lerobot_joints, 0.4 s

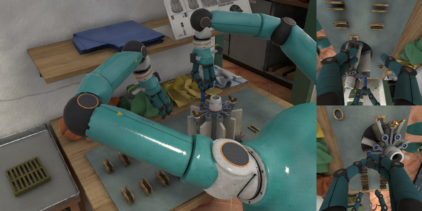R joints 133 44 -71 85 112 -103 -106, 481 -17 241, -5 0 -100, -100 0 5, 6, tips 0 -12 145, 12 11 147, -12 10 146. L joints 133 79 -88 105 -57 78 52, 490 161 207, 0 -30 -95, 100 -1 1, 53, tips 0 36 145, 12 -35 147, -12 -35 147. Torso joints 380. Base. Camera -257 574 753, 74 -41 -53, -51 -86 -6
{"right_j1.pos": 132.6, "right_j2.pos": 44.1, "right_j3.pos": -71.2, "right_j4.pos": 85.5, "right_j5.pos": 112.1, "right_j6.pos": -102.9, "right_j7.pos": -105.6, "right_grip.pos": 5, "right_thumb_x.pos": 0.0, "right_thumb_y.pos": -12.5, "right_thumb_z.pos": 144.9, "right_index_x.pos": 11.5, "right_index_y.pos": 11.3, "right_index_z.pos": 146.9, "right_middle_x.pos": -11.5, "right_middle_y.pos": 10.0, "right_middle_z.pos": 145.9, "left_j1.pos": 133.2, "left_j2.pos": 79.1, "left_j3.pos": -87.9, "left_j4.pos": 104.7, "left_j5.pos": -57.4, "left_j6.pos": 78.1, "left_j7.pos": 52.0, "left_grip.pos": 42, "left_thumb_x.pos": 0.0, "left_thumb_y.pos": 35.7, "left_thumb_z.pos": 145.4, "left_index_x.pos": 11.5, "left_index_y.pos": -34.6, "left_index_z.pos": 146.6, "left_middle_x.pos": -11.5, "left_middle_y.pos": -34.6, "left_middle_z.pos": 146.8, "t1.pos": 380.3, "forward.pos": 0.0, "left.pos": 0.0, "turn_left.pos": 0.0}

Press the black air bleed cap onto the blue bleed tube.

{"right_j1.pos": 131.7, "right_j2.pos": 44.2, "right_j3.pos": -71.4, "right_j4.pos": 86.3, "right_j5.pos": 111.5, "right_j6.pos": -102.2, "right_j7.pos": -105.3, "right_grip.pos": 0, "right_thumb_x.pos": 0.0, "right_thumb_y.pos": 2.3, "right_thumb_z.pos": 138.2, "right_index_x.pos": 11.5, "right_index_y.pos": -1.3, "right_index_z.pos": 141.8, "right_middle_x.pos": -11.5, "right_middle_y.pos": -0.8, "right_middle_z.pos": 141.5, "left_j1.pos": 133.2, "left_j2.pos": 79.1, "left_j3.pos": -87.9, "left_j4.pos": 104.5, "left_j5.pos": -57.4, "left_j6.pos": 78.1, "left_j7.pos": 52.0, "left_grip.pos": 42, "left_thumb_x.pos": 0.0, "left_thumb_y.pos": 35.4, "left_thumb_z.pos": 145.5, "left_index_x.pos": 11.5, "left_index_y.pos": -34.8, "left_index_z.pos": 146.6, "left_middle_x.pos": -11.5, "left_middle_y.pos": -34.5, "left_middle_z.pos": 146.8, "t1.pos": 380.1, "forward.pos": 0.0, "left.pos": 0.0, "turn_left.pos": 0.0}
